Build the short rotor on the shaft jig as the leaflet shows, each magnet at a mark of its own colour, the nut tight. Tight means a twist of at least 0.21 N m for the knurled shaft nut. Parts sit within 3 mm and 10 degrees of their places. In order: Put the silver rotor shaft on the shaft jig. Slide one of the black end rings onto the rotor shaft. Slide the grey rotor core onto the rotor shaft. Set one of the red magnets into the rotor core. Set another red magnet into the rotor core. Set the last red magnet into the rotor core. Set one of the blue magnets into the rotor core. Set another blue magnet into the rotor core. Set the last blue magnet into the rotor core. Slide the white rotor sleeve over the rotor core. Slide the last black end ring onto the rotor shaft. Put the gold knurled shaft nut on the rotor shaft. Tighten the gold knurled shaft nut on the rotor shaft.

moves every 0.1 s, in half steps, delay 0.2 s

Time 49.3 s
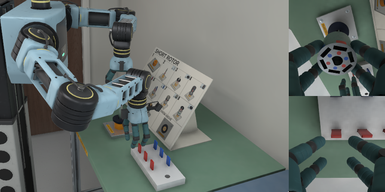C525 R501650482501600500540500409031t519476631i519524631m481524631r481476631e464586415 L486623528499600501600501509036t519526630i519474631m481474631r481526631e482574604

Li502534485m502533485r502467486
L497496504i502534485m502533485r502467486
Li502534485m502533485r502467486
Li502534484m502533484r502467485
Li502534484m502533484r502467485
Lt499480494i502534485m502533485r502467486
Li502533485m502533485r502467486
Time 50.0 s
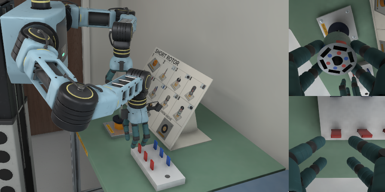C525 R501650482501600500540500409031t519476631i519524631m481524631r481476631e464586415 L486624529499600501600501509036t519526630i519474631m481474631r481526631e482574605

L498496502500498500500i502533484m502533484r502467485
L500504502i502533484m502533484r502467485
L502512500i502533484m502533484r502467485
L502522500500498498500i502533485m502533485r502467485
L500526502i502533485m502533485r502467485
L498526502i502533485m502533485r502467485
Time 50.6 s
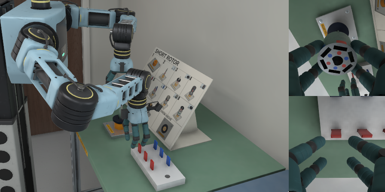C525 R501650482501600500540500409031t519476631i519524631m481524631r481476631e464586415 L487626528499600501600501510036t519526630i519474630m481474631r481526631e482575605

L496520502i502533485m502533485r502467485
L498516500i502533485m502533485r502467485
L498518500i502533485m502533485r502467485
L498528500i502533485m502533485r502467485
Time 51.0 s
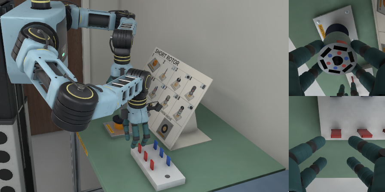C525 R501650482501600500540500409031t519476631i519524631m481524631r481476631e464586415 L487631529500600501599500510036t519526630i519474630m481474631r481526631e482577605

L496540502i502533485m502533485r502467485
L496548502i502533485m502533485r502467485
L497548504i502533485m502533485r502467485
L496540502i502533485m502533485r502467485
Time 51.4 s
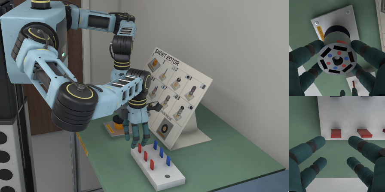C525 R501650482501600500540500409031t519476631i519524631m481524631r481476631e464586415 L487638528500600501599500510036t519526630i519474630m481474631r481526631e481581605

L498530502t499484495i502526490m502526490r502474490
L498516502t500495499i501509498m501509498r501491498
Lt500501500i500499500m500499500r500501500
Lt500503500i500497500m500497500r500503500
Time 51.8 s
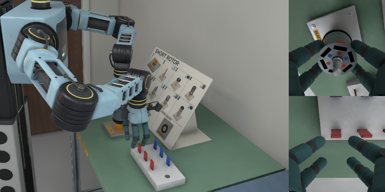C525 R501650482501600500540500409031t519476631i519524631m481524631r481476631e464586415 L487644528500600501599500510037t519527630i519474631m481474631r481527631e481584604

Lt500505500i500495500m500495500r500505500
Lt499511500i500489500m500489500r500510500
Lt499511501i500489500m500489500r500511500
Lt499506501i500493500m500493500r500507500
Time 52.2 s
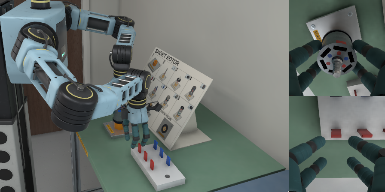C525 R501650482501600500540500409031t519476631i519524631m481524631r481476631e464586415 L487644529500600501599500510048t519533630i519468631m481468631r481532631e481584605

Lr500502500
Lt500499500
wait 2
R498510502t500502499i500497499m500496499r500503499 L498476502
R498522502t500506499i500491498m500490498r500509498 L498448502
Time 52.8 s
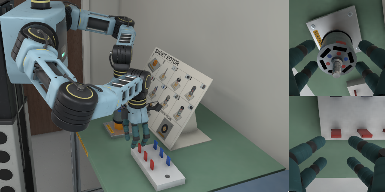C525 R501650482501600500540500409031t519476631i519524631m481524631r481476631e464586415 L487644529500600501599500510061t519538631i519462631m481462631r481538631e481584605

R498526502t500502499i500497499m500496499r500503499 L503420510
R498524500t500506499i500492498m500492498r500508498 L509406521t500503500i500497500m500497500r500503500
Rt500508501i500493501m500497501r500507501 L523402544
R498506502t500509501i500493501r500508501 L534404566t500503500r500503500
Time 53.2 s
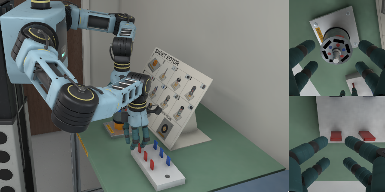C525 R501654482501600500540500409022t519480630i519519630m481517630r481481630e464587416 L488633530500600501599500510061t519539631i519461631m481461631r481538631e481579606

R498500502t500503501i500499502m500498502r500501502 L547410585
Rt500497500i500504501m500497501r500503501 L552414594
R498492500t500504498i500495498m500497499r500502499 L556416598502500500500
R498484500t500509497i500487495m500490496r500510496 L556418598
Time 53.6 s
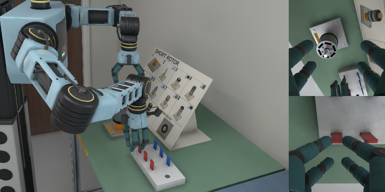C525 R501655482501600500540500409015t519485631i519516631m481514631r481487631e464587416 L495617542500600500599500510066t519541631i519459631m481459631r481541631e478571617

R496468500t500515495i500480492m500484492r500516492 L556420600
R496458500i500480491m500485492r500515492 L556422600e465454546
R496456500t500513495i500479491 L557426602e463446543
R498462500m500490495r500510495 L557434606
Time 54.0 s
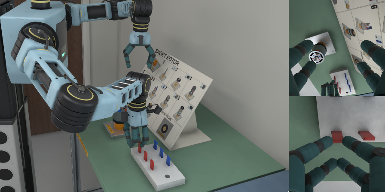C525 R501651482501600500540500409011t519488631i519515631m481506628r481495628e464586415 L505603559500600501599500510066t519541631i519459631m481459631r481541631e472565627

R498474500 L560448610e464464535
L562462615e469474528
L567478619502500498500e475484523
L569492621
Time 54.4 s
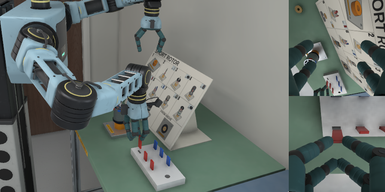C525 R501646482501600500540500409011t519488631i519515631m481506628r481495628e464584415 L516593578500600501599500510066t519541631i519459631m481459631r481541631e465558633

L569500621
L567504621
L567510621
L566520617
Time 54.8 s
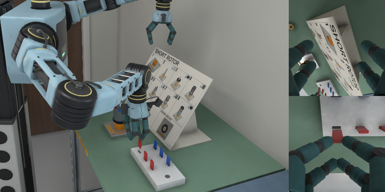C525 R501646482501600500540500409011t519488631i519515631m481506628r481495628e464584415 L528592598500600500600500510066t519541631i519459631m481459631r481541631e463558636

L561546607
L554572594
L542598580
L534614564
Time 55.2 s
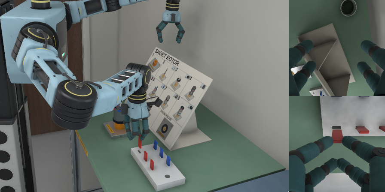C525 R501646482501600500540500409011t519488631i519515631m481506628r481495628e464584415 L539599617500600500600500510066t519542631i519459631m481459631r481541631e465560634

L524624545
L518628534
L511630523
L504630516
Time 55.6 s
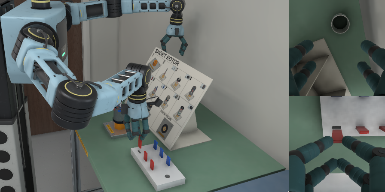C525 R501646482501600500540500409011t519488631i519515631m481506628r481495628e464584415 L544619627500600501600500510067t519542631i519459631m481459631r481541631e467568633

L499622508
L496610502
L496588498
L496566497
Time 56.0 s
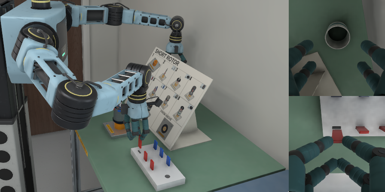C525 R501646482501600500540500409011t519488631i519515631m481506628r481495628e464584415 L545640629500600501599500510067t519542631i519459631m481459631r481541631e467576632

L496538497
L498518498
hold
hold
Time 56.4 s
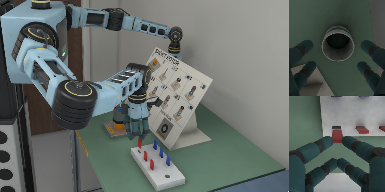C525 R501646482501600500540500409011t519488631i519515631m481506628r481495628e464584415 L545649629500600501599499510067t519542631i519459631m481459631r481541631e468580631

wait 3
L496498498
L498498496
hold
L498498498
hold
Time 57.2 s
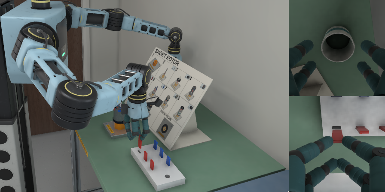C525 R501646482501600500540500409011t519488631i519515631m481506628r481495628e464584415 L545649628501600501599499510067t519542631i519459631m481459631r481541631e468580631

hold
R490488515
R482476534
R467458558
R457448574
